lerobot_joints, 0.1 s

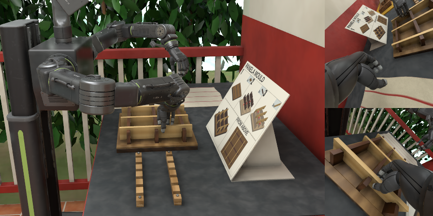R joints 96 57 -102 108 125 -66 -63, 423 -163 863, -6 -3 -100, -26 97 -1, 7, tips 13 30 105, 18 50 105, 4 49 105, -10 47 102, -23 47 92. L joints 116 74 -108 114 107 -58 -14, 472 256 952, 1 1 -100, -63 77 0, 28, tips 12 -19 105, 18 -59 106, 3 -60 105, -10 -60 102, -23 -61 92. Torso joints 604. Base. Camera 480 -1431 1392, -4 94 -34, 100 4 -1
{"right_j1.pos": 96.1, "right_j2.pos": 56.9, "right_j3.pos": -102.1, "right_j4.pos": 107.6, "right_j5.pos": 125.1, "right_j6.pos": -66.1, "right_j7.pos": -63.2, "right_grip.pos": 9, "right_thumb_x.pos": 12.7, "right_thumb_y.pos": 29.7, "right_thumb_z.pos": 104.5, "right_index_x.pos": 17.6, "right_index_y.pos": 50.3, "right_index_z.pos": 104.8, "right_middle_x.pos": 3.9, "right_middle_y.pos": 48.7, "right_middle_z.pos": 105.0, "right_ring_x.pos": -10.0, "right_ring_y.pos": 46.6, "right_ring_z.pos": 102.2, "right_little_x.pos": -23.1, "right_little_y.pos": 46.8, "right_little_z.pos": 91.9, "left_j1.pos": 116.2, "left_j2.pos": 74.1, "left_j3.pos": -107.9, "left_j4.pos": 113.9, "left_j5.pos": 107.1, "left_j6.pos": -57.7, "left_j7.pos": -14.0, "left_grip.pos": 35, "left_thumb_x.pos": 12.5, "left_thumb_y.pos": -18.8, "left_thumb_z.pos": 104.5, "left_index_x.pos": 17.8, "left_index_y.pos": -59.4, "left_index_z.pos": 105.6, "left_middle_x.pos": 3.0, "left_middle_y.pos": -60.0, "left_middle_z.pos": 105.4, "left_ring_x.pos": -10.5, "left_ring_y.pos": -59.9, "left_ring_z.pos": 102.1, "left_little_x.pos": -23.1, "left_little_y.pos": -61.2, "left_little_z.pos": 92.1, "t1.pos": 604.5, "forward.pos": 0.0, "left.pos": 0.0, "turn_left.pos": 0.0}

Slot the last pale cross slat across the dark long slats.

{"right_j1.pos": 95.4, "right_j2.pos": 56.8, "right_j3.pos": -102.2, "right_j4.pos": 107.5, "right_j5.pos": 124.6, "right_j6.pos": -65.6, "right_j7.pos": -63.5, "right_grip.pos": 0, "right_thumb_x.pos": 11.8, "right_thumb_y.pos": 45.2, "right_thumb_z.pos": 99.1, "right_index_x.pos": 16.9, "right_index_y.pos": 41.4, "right_index_z.pos": 102.2, "right_middle_x.pos": 3.4, "right_middle_y.pos": 44.9, "right_middle_z.pos": 103.6, "right_ring_x.pos": -10.4, "right_ring_y.pos": 44.4, "right_ring_z.pos": 101.4, "right_little_x.pos": -23.1, "right_little_y.pos": 47.6, "right_little_z.pos": 91.9, "left_j1.pos": 116.2, "left_j2.pos": 74.1, "left_j3.pos": -107.9, "left_j4.pos": 113.9, "left_j5.pos": 107.1, "left_j6.pos": -57.7, "left_j7.pos": -14.0, "left_grip.pos": 35, "left_thumb_x.pos": 12.6, "left_thumb_y.pos": -19.1, "left_thumb_z.pos": 104.5, "left_index_x.pos": 17.8, "left_index_y.pos": -59.1, "left_index_z.pos": 105.6, "left_middle_x.pos": 3.1, "left_middle_y.pos": -60.1, "left_middle_z.pos": 105.4, "left_ring_x.pos": -10.5, "left_ring_y.pos": -59.5, "left_ring_z.pos": 102.0, "left_little_x.pos": -23.1, "left_little_y.pos": -61.1, "left_little_z.pos": 92.0, "t1.pos": 604.5, "forward.pos": 0.1, "left.pos": 0.1, "turn_left.pos": 0.0}
